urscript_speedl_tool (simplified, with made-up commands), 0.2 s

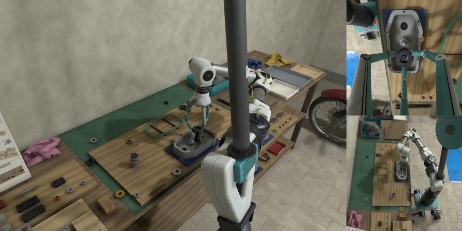R 142 758 1013, 0 100 0, -25 0 97, 49, tips 0 -31 199, 27 16 199, -27 16 199. Base. Camera 872, 2 56 83, 100 -3 0

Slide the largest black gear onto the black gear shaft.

speedl(in_tool([-0.001, 0.003, 0.033, 0.00, 0.00, 0.00]), a=5)
rq_move(204)
set_thumb([0.000, 0.000, 0.000])
set_index([0.000, 0.000, 0.000])
set_middle([0.000, 0.000, 0.000])
set_base([0.000, 0.000, 0.00])
